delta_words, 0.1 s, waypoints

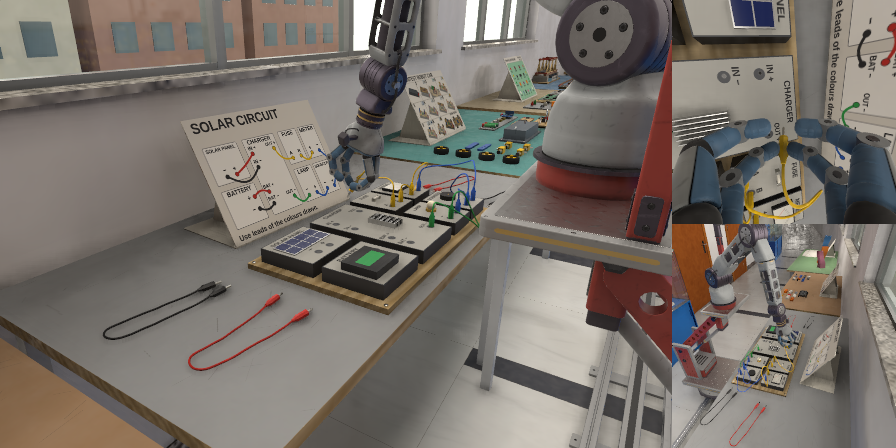R 30 337 1082, -27 96 12, -76 -28 59, 22, tips 18 -20 130, 18 18 128, -18 10 144, -18 -13 145. Base. Camera 451, 0 37 93, 100 1 0

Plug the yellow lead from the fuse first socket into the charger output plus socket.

R right 3 down 4 away 1 tipaway 5 cw 1 tipright 7 close 1t500499500i500499500m500493497r499508497 B500499500
